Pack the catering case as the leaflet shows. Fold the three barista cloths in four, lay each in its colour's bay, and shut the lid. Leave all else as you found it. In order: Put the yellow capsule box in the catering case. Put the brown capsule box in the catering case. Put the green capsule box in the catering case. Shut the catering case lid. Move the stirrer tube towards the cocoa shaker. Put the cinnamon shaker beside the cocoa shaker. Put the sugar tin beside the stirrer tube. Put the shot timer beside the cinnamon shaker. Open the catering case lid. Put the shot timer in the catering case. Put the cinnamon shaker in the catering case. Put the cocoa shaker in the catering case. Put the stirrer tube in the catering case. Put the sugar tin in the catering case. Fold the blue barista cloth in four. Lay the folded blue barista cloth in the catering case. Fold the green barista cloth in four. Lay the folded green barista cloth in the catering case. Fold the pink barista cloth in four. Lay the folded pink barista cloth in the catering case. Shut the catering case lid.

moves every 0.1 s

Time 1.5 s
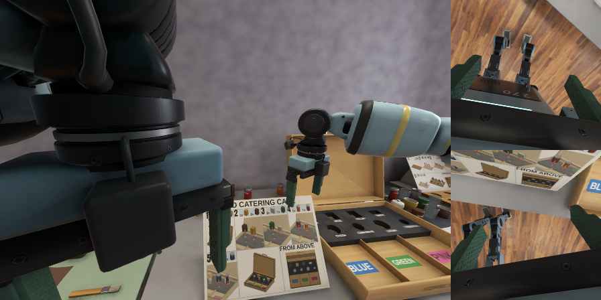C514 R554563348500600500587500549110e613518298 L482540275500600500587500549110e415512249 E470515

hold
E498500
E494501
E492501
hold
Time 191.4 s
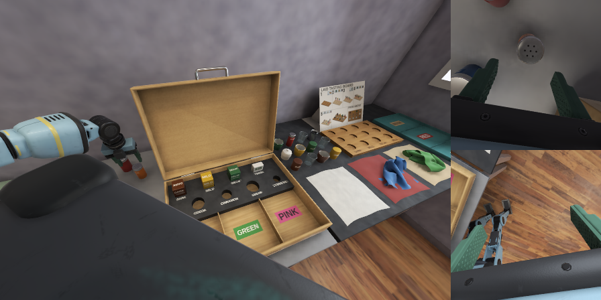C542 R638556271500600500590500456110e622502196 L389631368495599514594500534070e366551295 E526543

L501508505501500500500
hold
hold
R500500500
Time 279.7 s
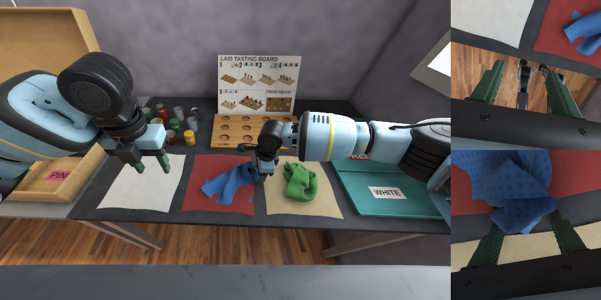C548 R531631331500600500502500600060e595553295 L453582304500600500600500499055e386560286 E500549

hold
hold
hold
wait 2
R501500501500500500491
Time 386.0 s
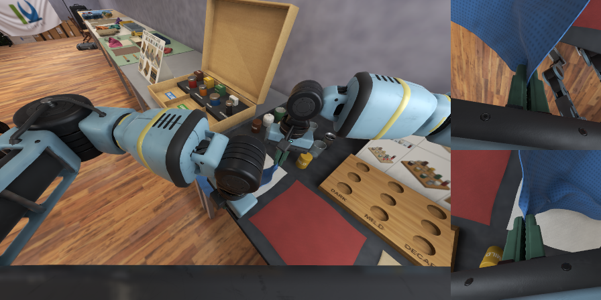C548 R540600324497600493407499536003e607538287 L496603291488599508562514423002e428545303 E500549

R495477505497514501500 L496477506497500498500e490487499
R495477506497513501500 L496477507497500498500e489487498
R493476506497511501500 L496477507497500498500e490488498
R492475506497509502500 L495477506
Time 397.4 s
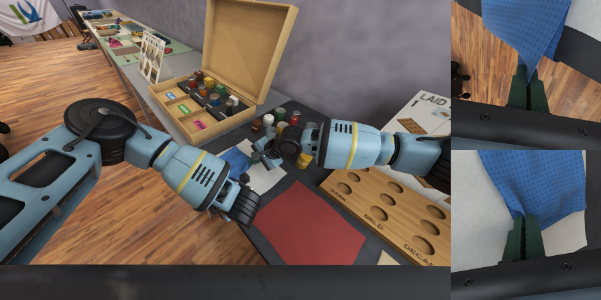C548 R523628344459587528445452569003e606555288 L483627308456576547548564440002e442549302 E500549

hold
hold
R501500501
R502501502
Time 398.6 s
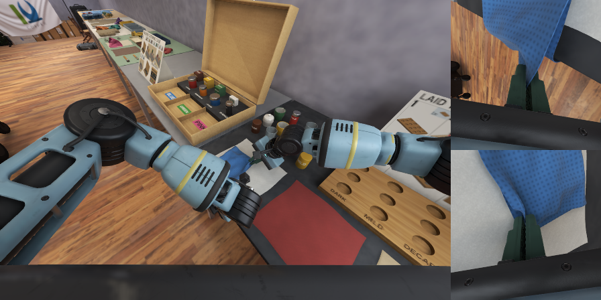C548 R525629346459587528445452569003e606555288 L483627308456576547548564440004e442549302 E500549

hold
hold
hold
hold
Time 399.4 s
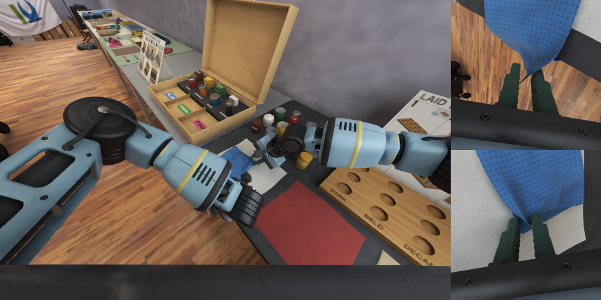C548 R526626345459587528445452568017e608554287 L484625307456576547548564440018e443548302 E500549

R506488496 L506489493e509487499
R506488496500500500497 L506489494e512483498
R505487496 L507489494e514480497
R505489495 L507490493e511486498
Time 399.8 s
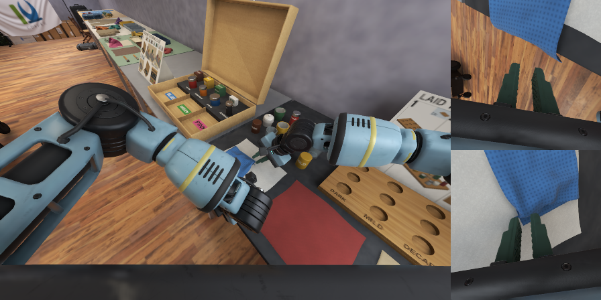C548 R528622343459587528445452568014e611551285 L486621305456576547548564440018e448541302 E500549

R505487497 L506490494500500500503
R504493498 L503495496
hold
R500500500500500500505 L500500500500500500496
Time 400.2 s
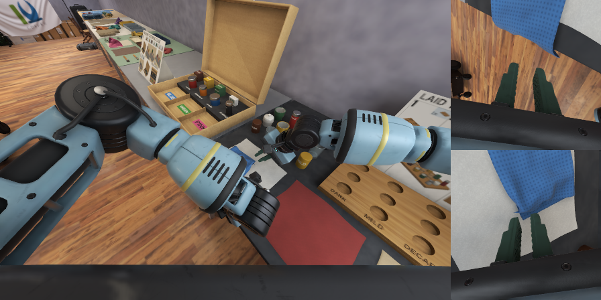C548 R530617342459587528445452568014e613550283 L488617302456576547548564440021e449538301 E500549

hold
R500500500500500500497
hold
hold
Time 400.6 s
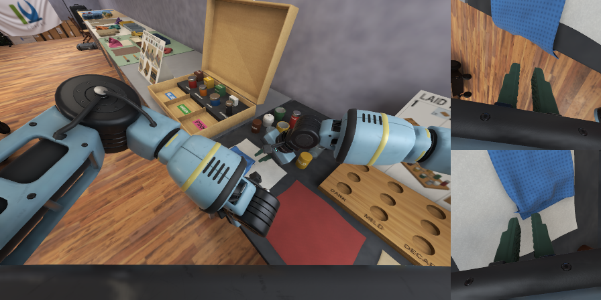C548 R530617342459587528445452568016e613550283 L488617302456576547548564440017e449538301 E500549

hold
hold
hold
hold
hold
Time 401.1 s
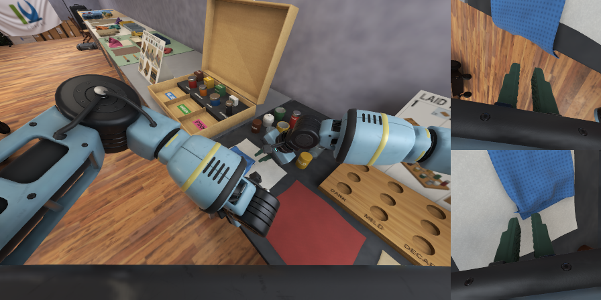C548 R530617342459587528445452568016e613550283 L488617302456576547548564440017e449538301 E500549

R500498500 L500498501
R500491500e502506495 L501491502501500500500e494504500
R500481501501500500500e501507491 L501482502e490504498
R500474501e499500490 L500475501501500500500e489497495
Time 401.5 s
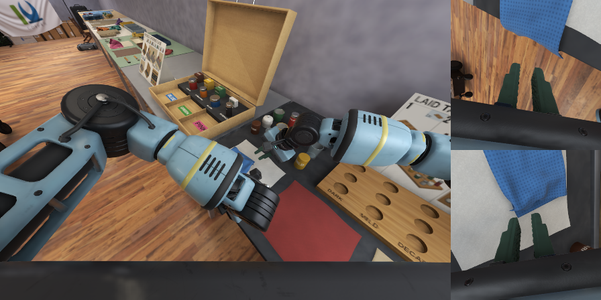C548 R530616345459586529445451568016e613556284 L489616305456576548548565441017e447544303 E500549

R500470501501500500500e498494490 L499471500e489493493
R500472501e496491491 L500473500501500500500e491491492
R500476500501500500500e495489491 L500477501e494488491
R500480499e494488491 L500480501e495487489
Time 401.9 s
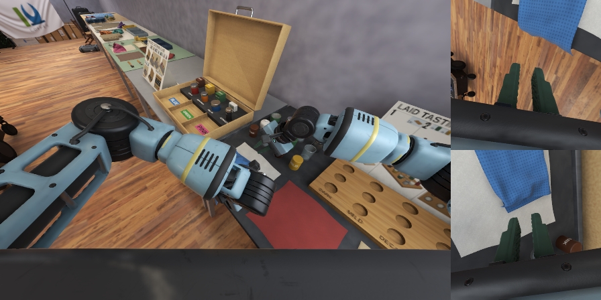C548 R530615352459586530445450567016e612564287 L489616313456575549548566442017e443551307 E500549

R500480500e493487490 L500480500e494488487
R500480500e491489489 L500480499e494490485
R500485499e489493488 L500484498e493494483
R500494498498500500500e486496487 L500492498499500500500e494499481
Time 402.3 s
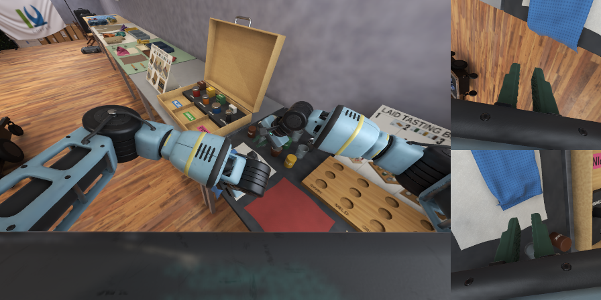C548 R530618363459586530445450567016e608570293 L489618324456575549548566442017e440557312 E500549

R500505498497501500500e488505490 L500501498498500500500e494510485
R500508498e494509495 L499505499498500500500e496512493
Le498509500
hold
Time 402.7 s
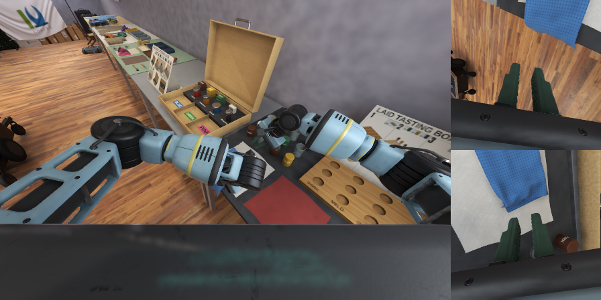C548 R530623365459587527445453569016e605574294 L488623326455576547548564440017e438563311 E500549

R500495501 L501496500
R500498500500500500504 L500498500500500500505
R503497496499504499500 L496503502501505500500e494492502
R508494492497509499500 L490508505503512500500e488483503
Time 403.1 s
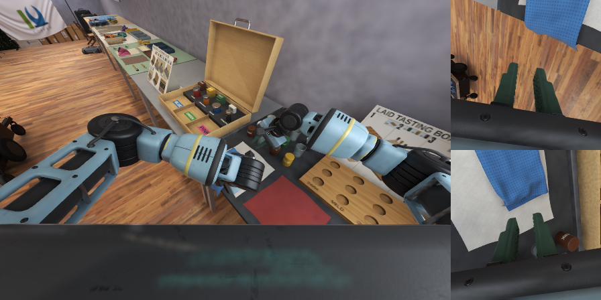C548 R531622364461588528448454572020e606574293 L487623327458576550544565439022e437562311 E500549

R512493488496511499500 L487509505504515500500e485479503
R512494487495511499500 L488509504503516500503e487479503
R512496487495512498500 L489509504503516500500e486485502
R512495488495512498500 L489509504503515500500e483491500
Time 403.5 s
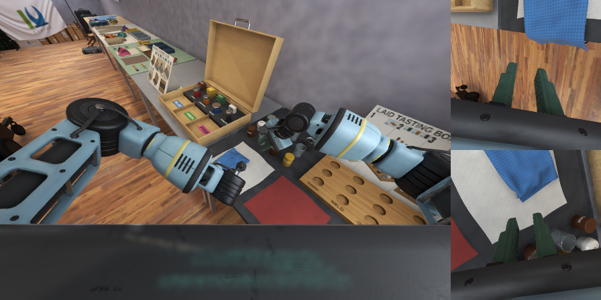C548 R536620359468590528461460583020e610572291 L482628329472573563529569433025e431554312 E500549

R512494488495511499500 L488509504503515500500
R512495487495511499505 L488510504503516500505
R512496487495512498500 L488510503503516500500
R511494488496512498503 L489509503503515500503
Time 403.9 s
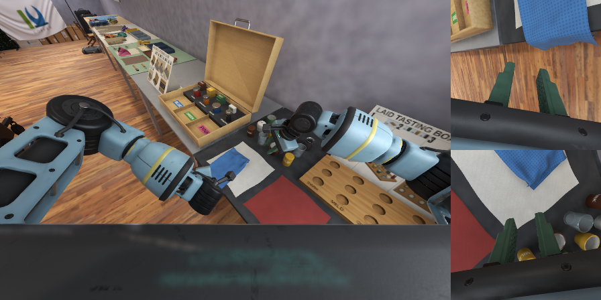C548 R542618353475593527476467591024e614570289 L477632331488570571512572432033e423552312 E500549

R511495488495511499500 L489509504503515500500
R511496487495511499500 L488510503503516500503e470506494
R511495487495512498500 L488510503503516500500e464512490
R511494487495512498500 L488510502503515499500e464512488
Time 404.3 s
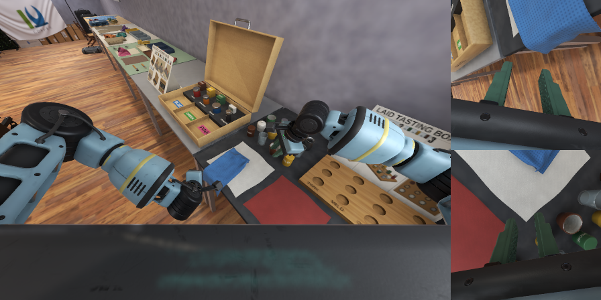C548 R546616348481595524490473596023e617569286 L472636331503567574498574433036e411554309 E500549

R511493487496511499500 L489508503504515499500e466510486
R512495487495511499503 L491510502504516500505e467511485
R512494487495512499500 L493510503506515498500e469515483
R512494487495512498503 L495512503507513496500e471521481
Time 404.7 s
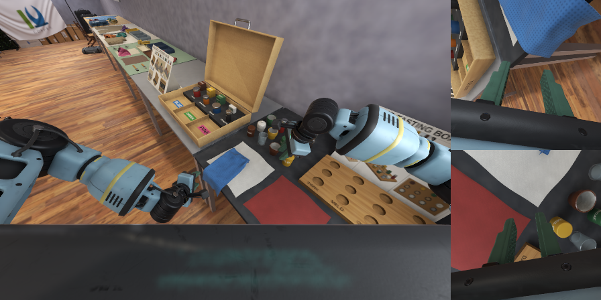C548 R552613342487597520510481598027e620567284 L468641333524560576484580442041e396559302 E500549

R512495486495511498500 L498513502508512495500e474525479
R511495486495511499500 L501513502509512494504e478526478
R512495486495512499500 L501513502510512493500e481526477
R511495486495512498503 L501514502510512493503e483526477
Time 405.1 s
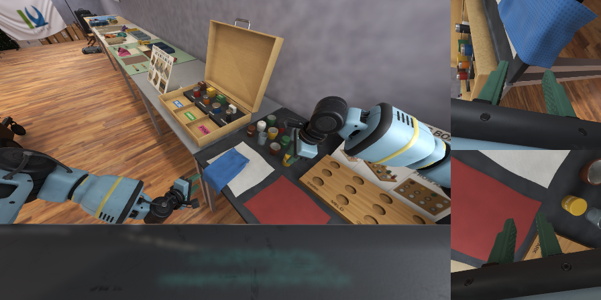C548 R557611336492599515527488596030e622565282 L468647334543547578482588457048e386571293 E500549

R511494487495511498500 L500513502509511494500e485524477
R511494487495511499500 L500513502509511494500e488523477
R511494487495512499500 L500513502509512493500e493520482
R511496487495512498500 L500514501509512494505
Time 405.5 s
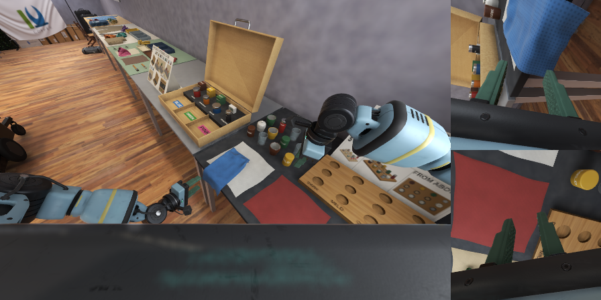C548 R562608330496600509543494590030e625563279 L468653335560532574484595472053e382580285 E500549

R511496487495511498500 L501515501509512494500
R510494488496511499503 L501513501509512494500
R511495487495512499500 L501513500509512494500
R511496486495512498500 L500512499509512494500
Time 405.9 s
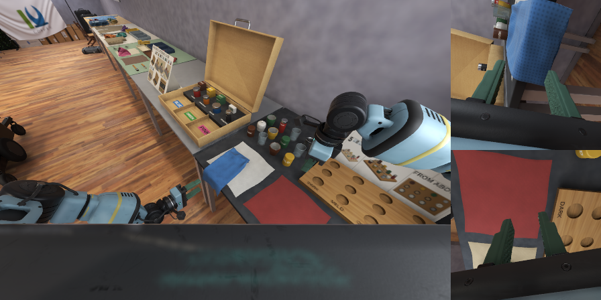C548 R567606324499600502559499581033e627562277 L468659335574516565489599488053e385587283 E500549

R507497491497507499500 L500508498506508496500
R503498497 L500503499502503498505e503506498
hold
L500500500500500500497
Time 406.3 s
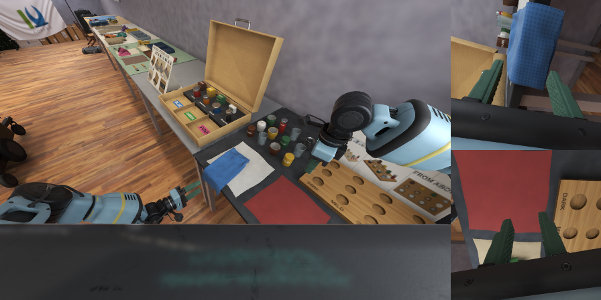C548 R568606322500600500562500579033e628561275 L468661334578512562491599492058e387590283 E500549

hold
hold
L502502501501500499510
L505505502503500497521
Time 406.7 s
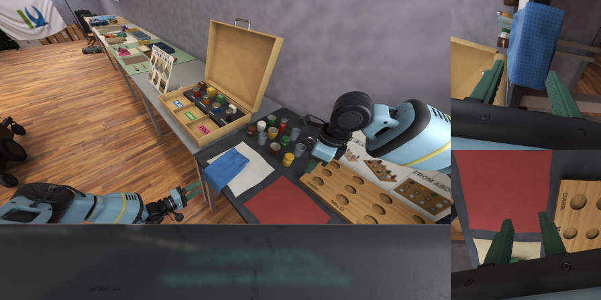C548 R568606322500600500562500579033e628561275 L468661335578511562492599493056e388590283 E500549

L506507502504499496500
L506507502503499496516
L506506502503500496500
L505506502503500497500
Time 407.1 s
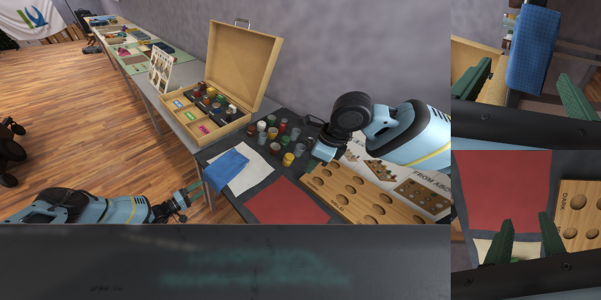C548 R568606322500600500562500579033e628561275 L471664336578502562499600499086e394596283 E500549

L503503501502500498500
hold
hold
hold
L504501504
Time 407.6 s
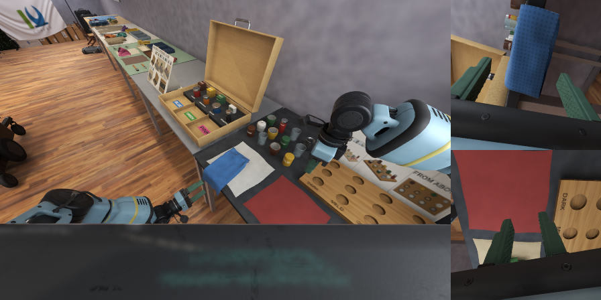C548 R568606322500600500562500579033e628561275 L472665336578500562500600500086e396598283 E500549

L509501508
L511500509
L510499509
L510500509
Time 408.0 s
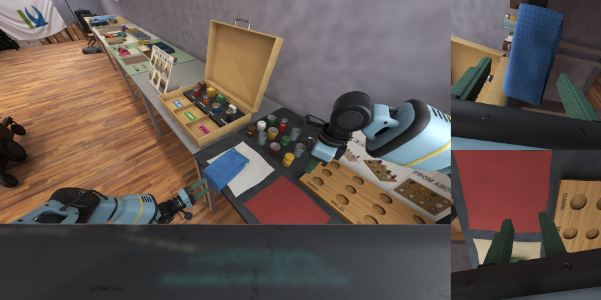C548 R568606322500600500562500579033e628561275 L476665340578500562500600500086e399599285 E500549

L511500508
L511501508
L510501509
L511501509
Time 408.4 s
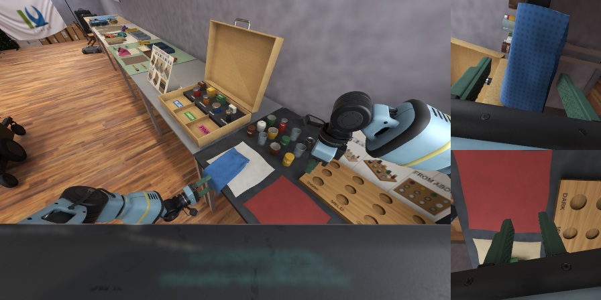C548 R568606322500600500562500579033e628561275 L481665343578500562500600500086e404600286 E500549

L510500508
L506500505
hold
L500500500
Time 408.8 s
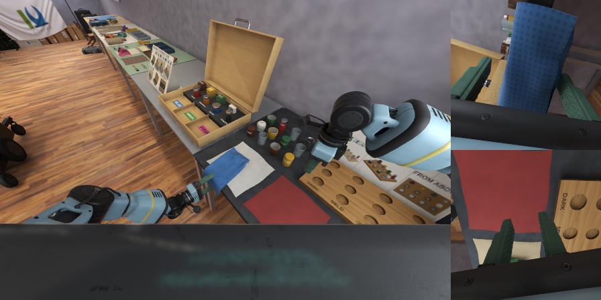C548 R568606322500600500562500579033e628561275 L483665346578500562500600500086e406600287 E500549

hold
hold
L499498500
L499496500
L499495500
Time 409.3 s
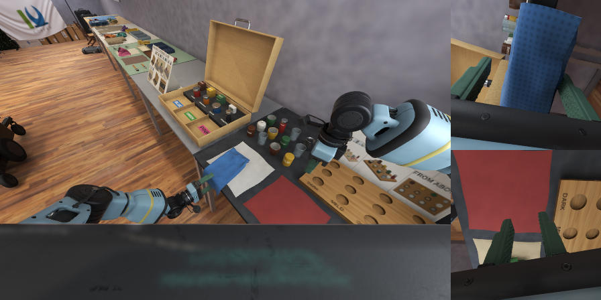C548 R568606322500600500562500579033e628561275 L483664346578500562500600500086e406600287 E500549

L499495499500500500503
L499495498
L499496498500500500496
L498496498
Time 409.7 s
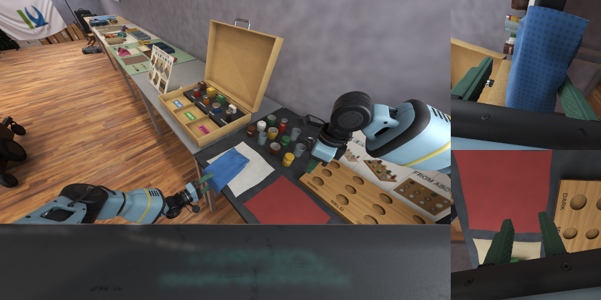C548 R568606322500600500562500579033e628561275 L483662345578501563499600500083e403598287 E500549

L497497497
L496498497
L497499497500500500496
L496498497
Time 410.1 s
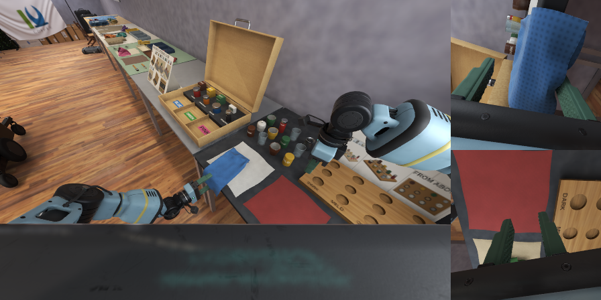C548 R568606322500600500562500579033e628561275 L482661344578501563499600500079e401597287 E500549

L496498497500500500496
L496498497
L496499497500500500493
L496499497
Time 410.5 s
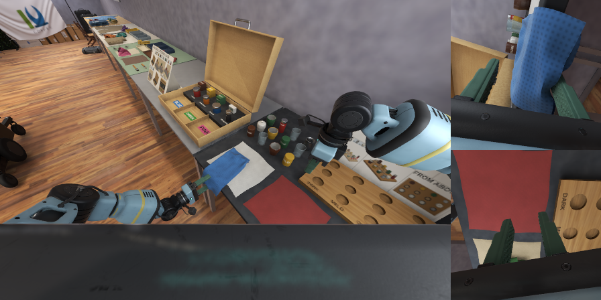C548 R568606322500600500562500579033e628561275 L479661342578501563499600500068e399597286 E500549

L496499497500500500493
L496498496
L496498496500500500491
L496499497
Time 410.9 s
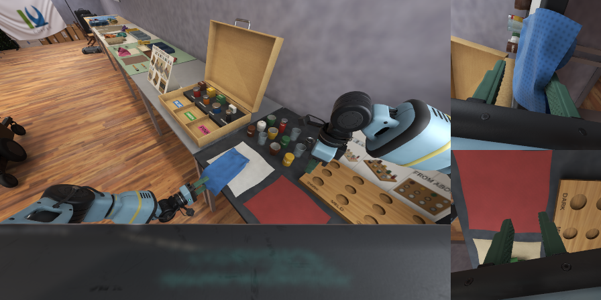C548 R568606322500600500562500579033e628561275 L478660341578501563499600500052e397596285 E500549

L496499498500500500480
L496498498
L496498497
L498499498
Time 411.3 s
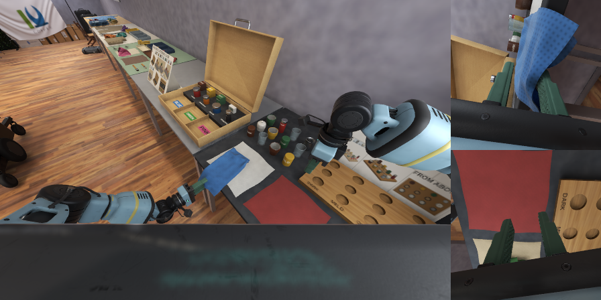C548 R568606322500600500562500579033e628561275 L476659340578501563499600500032e395595285 E500549

hold
hold
hold
L500497500500501499495
L501495500500501499491
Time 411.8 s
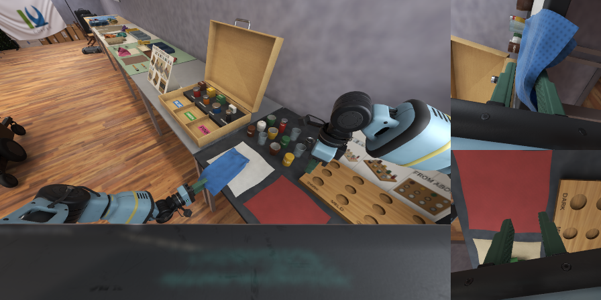C548 R568606322500600500562500579033e628561275 L476659340578500562500600500027e395595285 E500549

L501495501
L502496501501500500496
L502497502
L503499502500500499497
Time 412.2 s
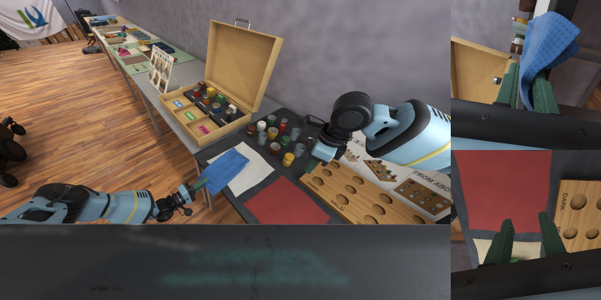C548 R568606322500600500562500579033e628561275 L477657340578500562500600500019e394594285 E500549

L504500502e505499505
L504501502500500500497e505499505
R500500500 L504500503e503500502
L503500503
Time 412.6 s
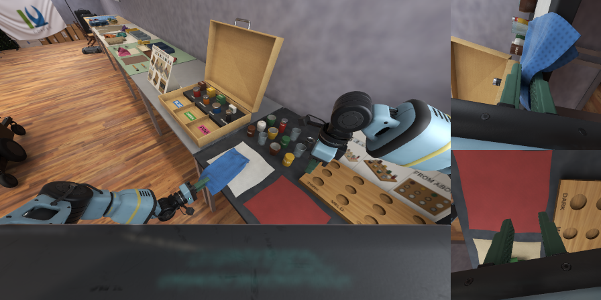C548 R568605322500600500562500579033e628561275 L478657341578499562501600500013e396594286 E500549

hold
hold
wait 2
L500500501500500500493
L500500501500500500493
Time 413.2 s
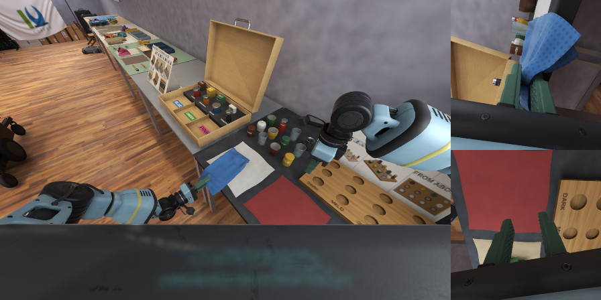C548 R568606322500600500562500579033e628561275 L479657341578499562501600500011e397594287 E500549

L500500500500500500494
L500500500500500500495
L500500500500500500495
L500500500500500500495
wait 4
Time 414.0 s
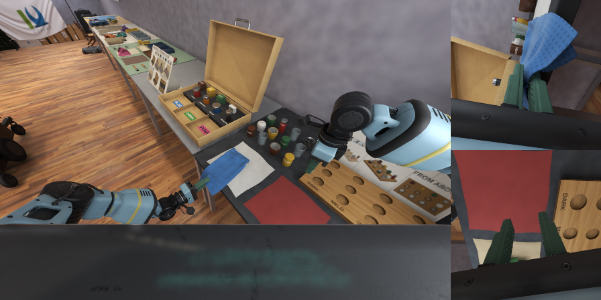C548 R568606322500600500562500579033e628561275 L479657341578499562501600500008e397594287 E500549

L501495501497500504500
L502490502494500508500
L503487503493500509500
L503487503492500509500
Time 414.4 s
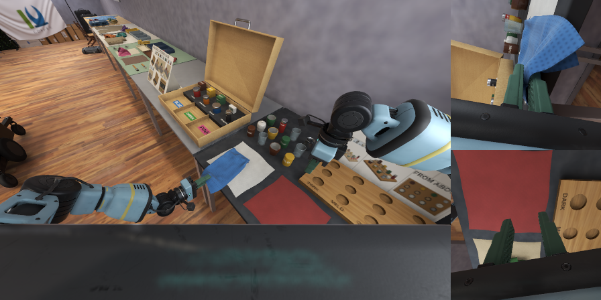C548 R568605322500600500562500579033e628561275 L480654342578511562491599493008e392588288 E500549

L504487503492500509500
L505487504493500509500
L506487505493500509500
L507487506492500509500
